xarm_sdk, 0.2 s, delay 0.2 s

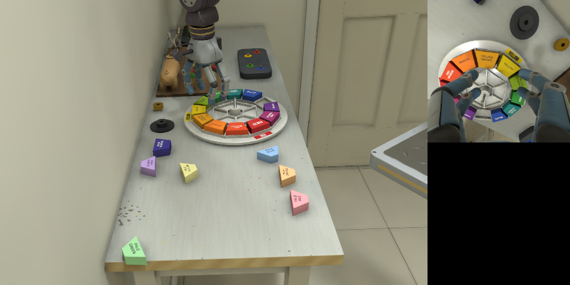R 844 171 85, 0 0 -100, 100 8 0, 70, tips 18 -43 146, 18 43 146, -18 42 146, -18 -42 146. Base. Camera 14 685 550, 71 -45 -54, -56 -83 -5
arm.set_servo_cartesian([843.9, 171.2, 85.4, -180.0, 0.2, 94.8])
arm.set_gripper_position(469)
arm.move_thumb(18.5, -42.7, 146.5)
arm.move_index(18.4, 42.8, 146.3)
arm.move_middle(-18.4, 42.2, 146.0)
arm.move_ring(-18.4, -42.3, 146.2)
base.move(0.0, 0.0, 0.0)

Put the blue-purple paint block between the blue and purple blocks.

arm.set_servo_cartesian([820.4, 226.7, 84.6, -180.0, 0.3, 112.3])
arm.set_gripper_position(471)
arm.move_thumb(18.5, -42.9, 146.5)
arm.move_index(18.4, 43.2, 146.3)
arm.move_middle(-18.4, 42.6, 146.0)
arm.move_ring(-18.4, -42.7, 146.2)
